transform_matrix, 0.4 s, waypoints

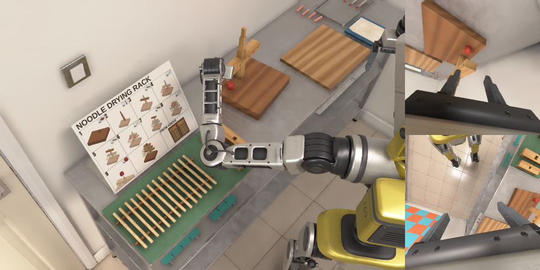R 340 29 445, 0 0 -100, 0 100 0, 110. L 480 535 200, 65 -6 -75, 7 100 -2, 54. Base. Camera -570 426 1253, 58 10 -81, 17 -99 0
right matrix: -1.000 0.000 -0.001 0.340 0.000 1.000 0.001 0.029 0.001 0.001 -1.000 0.445; gripper: 0.110
left matrix: -0.753 0.072 0.654 0.480 0.041 0.997 -0.064 0.535 -0.656 -0.021 -0.754 0.200; gripper: 0.054
base: 0.000 0.000 0.000

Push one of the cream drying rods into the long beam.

right matrix: -1.000 0.000 0.000 0.340 0.000 1.000 0.000 0.029 0.000 0.000 -1.000 0.445
left matrix: -0.753 -0.223 0.619 0.389 -0.192 0.974 0.117 0.549 -0.629 -0.031 -0.776 0.173; gripper: 0.021
